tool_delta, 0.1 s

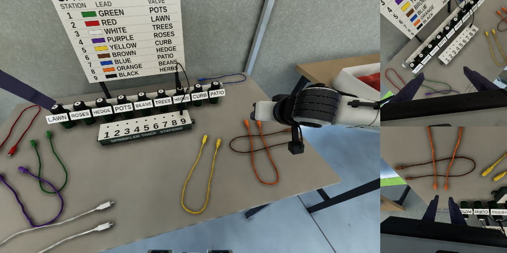R 242 391 378, 5 76 65, -100 0 9, 32. L -367 219 281, 15 94 31, 90 0 -44, 128. Base. Head 0 50. Camera 497, 0 76 64, 100 0 0

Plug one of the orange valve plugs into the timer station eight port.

R515502527494493493500 L500500500 B500500500 E501500
